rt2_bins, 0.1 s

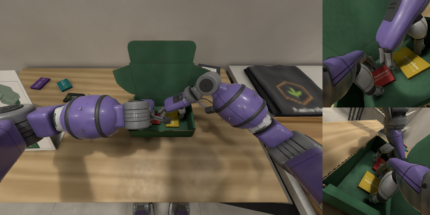R 439 -48 799, 0 0 -100, 0 100 0, 50, tips 15 14 124, 23 79 125, 6 79 125, -10 43 56. L 439 49 797, 0 -1 -100, -100 0 0, 50, tips 14 -13 124, 24 -78 125, 6 -79 125, -10 -43 56. Base. Head 0 55. Camera 171 0 1259, 57 0 -82, 0 -100 0

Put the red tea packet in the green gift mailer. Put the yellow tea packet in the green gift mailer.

0 128 128 128 128 128 128 120 128 125 128 128 130 128 128 130 128 128 128 128 128 128 128 128 128 128 120 128 131 128 128 126 128 128 126 128 128 128 128 128 128 128 128 128
